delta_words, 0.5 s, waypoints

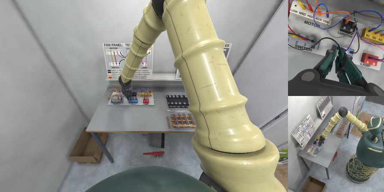R -128 555 642, 0 95 32, 100 0 0, 8. Base. Head -18 40. Camera 638, 0 64 77, 100 0 0

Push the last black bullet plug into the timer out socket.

R down 28 near 2 tipaway 0 close 4 B500500500
